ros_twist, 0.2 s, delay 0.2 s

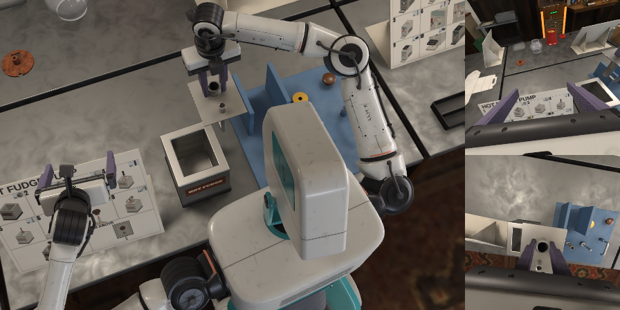R 488 -18 340, 0 -1 -100, -7 -100 1, 36. L 405 352 386, 78 -16 -61, -20 -98 0, 128. Base. Camera -189 240 1460, 39 -18 -90, -42 -91 -1

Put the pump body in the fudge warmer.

right_twist: {linear: {x: -0.060, y: 0.141, z: 0.005}, angular: {x: 0.00, y: 0.00, z: 0.00}}
right_gripper: {position: 0.000}
left_twist: {linear: {x: 0.000, y: 0.000, z: 0.000}, angular: {x: 0.00, y: 0.00, z: 0.00}}
left_gripper: {position: 0.128}
cmd_vel: {linear: {x: 0.000, y: 0.000}, angular: {z: 0.00}}
